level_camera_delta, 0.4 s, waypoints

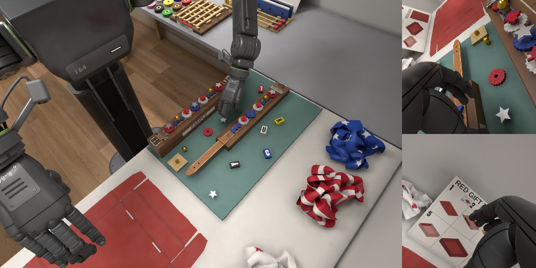R -198 322 92, 0 100 0, 67 0 -74, 81, tips 13 -10 103, 18 89 104, 3 89 105, -11 90 102, -24 88 86. L 32 638 524, 1 100 0, 48 0 87, 40, tips 13 -13 104, 20 -66 106, 5 -66 105, -9 -34 56, -18 -33 49. Base. Camera 723, -8 83 55, 100 9 0

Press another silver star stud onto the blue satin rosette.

R500500500 L483515500500521500499t500500500i500500500m500500500r500500500l501500499 B500500500
